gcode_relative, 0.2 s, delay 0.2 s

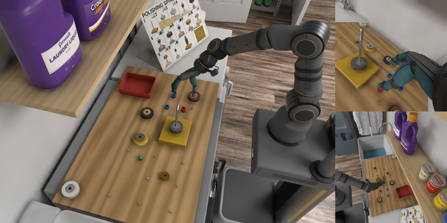R 486 -19 138, -4 34 -94, 99 16 2, 60, tips 13 4 105, 20 76 105, 6 77 106. Base. Camera 400 723 902, 13 -63 -76, -97 -23 3

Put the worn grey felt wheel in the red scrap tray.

G91 G1 X3.3 Y40.1 Z14.9 A2.1 B0.7 C4.0 S69.8
